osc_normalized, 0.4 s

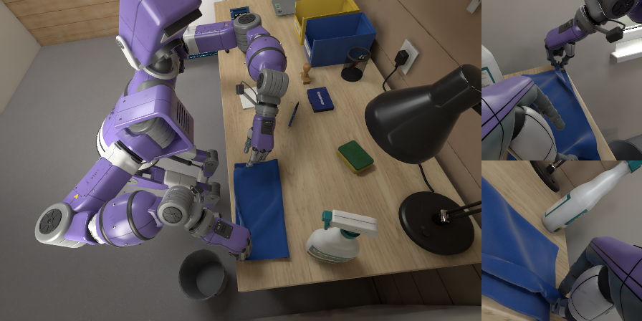R 279 -515 33, 8 -35 -93, 94 -29 19, 0, tips 15 40 123, 16 55 125, 7 45 63, -10 43 56. L 330 -250 72, -42 -5 -91, -3 100 -5, 22, tips 15 -21 124, 15 -72 125, 7 -43 74, -10 -40 66. Camera 329 -630 672, -3 53 -85, 99 -10 -10

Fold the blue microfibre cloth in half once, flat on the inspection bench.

[0.000, 0.000, 0.000, 0.000, 0.000, 0.000, 1.00, 0.000, 0.000, 0.000, 0.000, 0.000, 0.000, 0.000, 0.000, 0.000, 0.000, 0.000, 0.000, 0.019, 0.012, -0.052, -0.270, -0.003, 0.012, 0.49, -0.001, 0.011, 0.000, 0.003, -0.012, 0.000, 0.000, 0.000, 0.000, 0.000, 0.000, 0.000]
